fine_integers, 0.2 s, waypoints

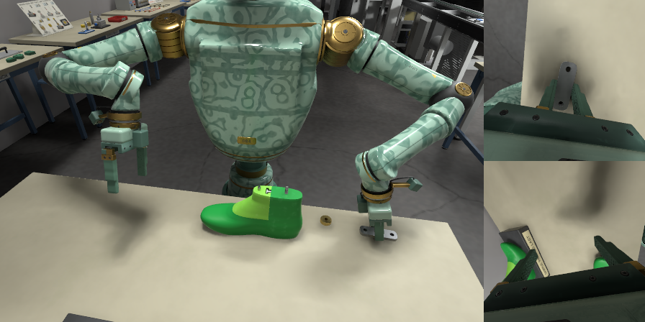R 443 -231 183, 34 1 -94, -94 3 -34, 110. L 354 377 15, 2 27 -96, 100 -9 0, 29. Base. Camera 913 100 597, -81 -12 -58, -15 99 0
44300,-23146,18348,-19934,20577,-3360,11000,35397,37717,1505,-21670,-19885,-2993,2905,0,0,0

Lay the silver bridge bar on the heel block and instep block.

44325,-23138,18347,-19936,20579,-3359,11000,35478,37617,3504,-21995,-19570,-3039,71,1,0,0
